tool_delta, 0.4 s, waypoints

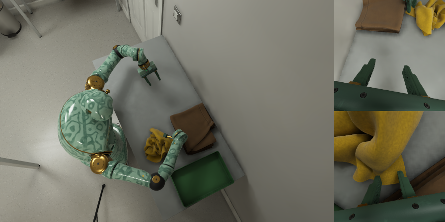R 151 1427 256, 0 100 -1, 8 1 100, 36. L -5 1216 625, 46 79 -40, -85 28 -44, 60. Base. Camera 2224, 6 94 33, 100 -6 0

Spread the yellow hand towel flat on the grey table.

R500496501500500500488 L500499500 B500500500
